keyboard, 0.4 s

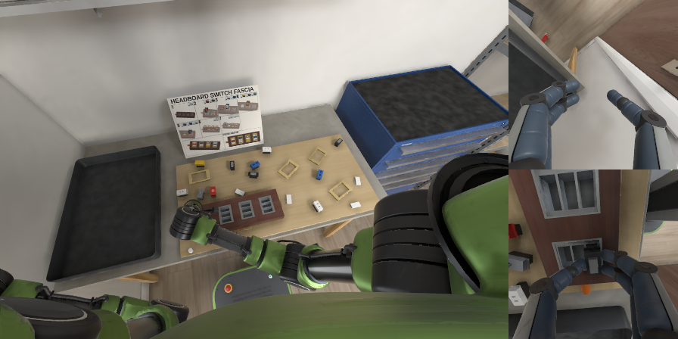R -206 804 235, 3 100 -1, 24 -2 -97, 20, tips 0 -19 146, 12 19 147, -12 19 147. L -581 631 -81, -24 97 -4, -44 -14 -89, 40, tips 0 29 146, 12 -28 147, -12 -28 147. Base. Head -14 59. Camera 879, 0 86 52, 100 0 0

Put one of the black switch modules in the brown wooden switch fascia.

R> d4 f7 w1 k2 j6 x3
